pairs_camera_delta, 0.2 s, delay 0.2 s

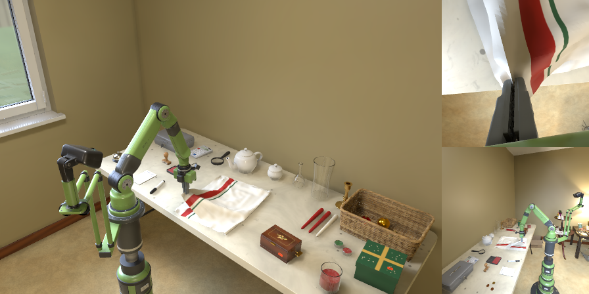R -174 239 1853, 3 90 43, 84 21 -50, 2. Camera 1153, 0 -89 -45

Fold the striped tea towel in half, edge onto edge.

position x=-24 y=+45 z=+20 rotation rx=-4.0 ry=+1.5 rz=-3.0 grip=-1
